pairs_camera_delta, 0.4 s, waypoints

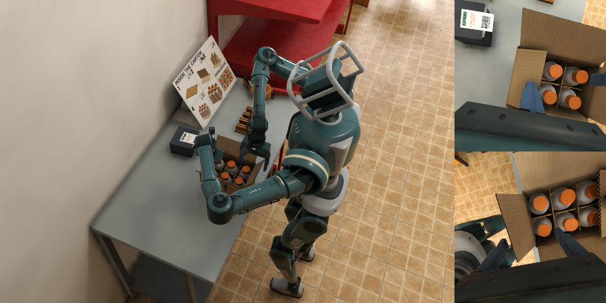R 109 51 1698, -5 72 69, -91 -32 27, 94. L -57 39 1731, 14 34 93, 91 33 -26, 0. Base. Camera 2432, -1 -63 -78

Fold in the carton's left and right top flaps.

R: position x=+0 y=+0 z=+0 | L: position x=+6 y=+14 z=+13 rotation rx=-0.2 ry=+0.3 rz=-0.1 | base forward=+0 left=+0 turn_left=+0.0
